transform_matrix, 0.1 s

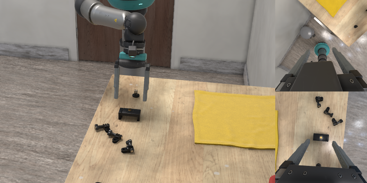R 553 -411 951, 22 -22 -95, -70 -71 0, 80. L 400 -15 1181, 0 0 -100, 0 -100 0, 80. Camera 1574 -1158 1665, -70 53 -48, 60 80 2
right matrix: 0.674 -0.705 0.223 0.553 -0.668 -0.710 -0.223 -0.411 0.316 0.002 -0.949 0.951; gripper: 0.080
left matrix: 1.000 0.000 -0.001 0.400 0.000 -1.000 0.000 -0.015 -0.001 0.000 -1.000 1.181; gripper: 0.080

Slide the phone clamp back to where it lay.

right matrix: 0.674 -0.705 0.221 0.546 -0.670 -0.709 -0.221 -0.403 0.312 0.000 -0.950 0.989
